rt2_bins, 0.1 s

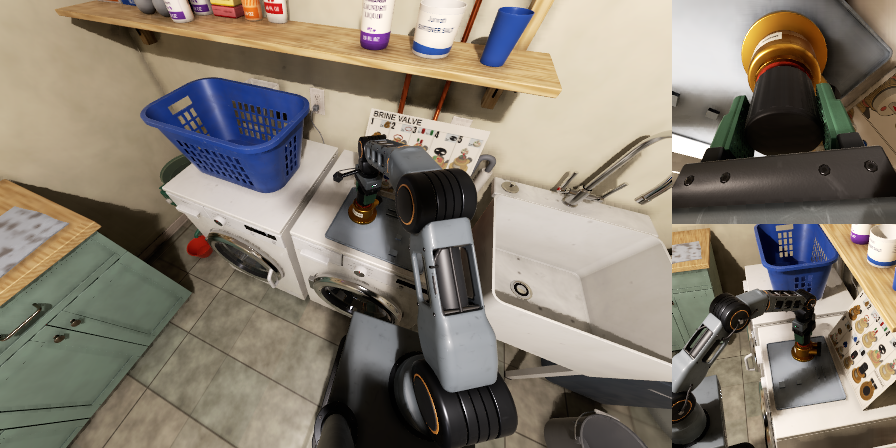R 565 267 115, 0 0 -100, 79 62 0, 57. Base. Camera 9 190 698, 55 19 -81, 32 -95 0

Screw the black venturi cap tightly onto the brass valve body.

0 128 128 128 128 128 128 128 128 128 128
